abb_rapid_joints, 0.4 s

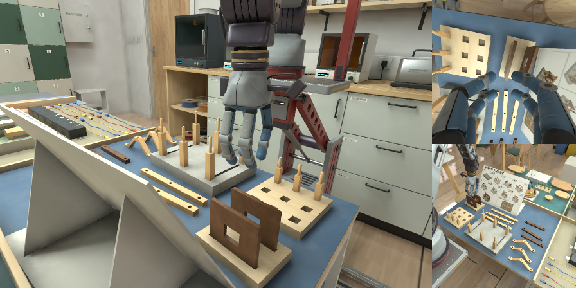R joints -23 47 101 5 32 8, 741 234 174, -1 5 -100, 98 18 0, 25, tips 19 -21 147, 18 21 146, -18 21 146, -18 -21 146. Torso joints 520. Base. Camera 1093 470 356, -70 -62 -36, -67 74 3
MoveAbsJ [-22.9,46.8,100.9,5.0,32.1,8.3], vmax, fine, tool0;
g_MoveTo 25.3;
Set_thumb [18.5,-20.6,146.8];
Set_index [18.4,20.7,146.3];
Set_middle [-18.4,20.7,146.3];
Set_ring [-18.4,-20.6,146.5];
Set_torso [519.7];
Set_base [0.0,0.0,0.0];

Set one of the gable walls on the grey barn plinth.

MoveAbsJ [-26.1,52.9,94.9,0.7,32.3,28.2], vmax, fine, tool0;
g_MoveTo 25.7;
Set_thumb [18.5,-20.2,146.5];
Set_index [18.4,21.1,146.4];
Set_middle [-18.4,21.1,146.4];
Set_ring [-18.4,-21.4,146.6];
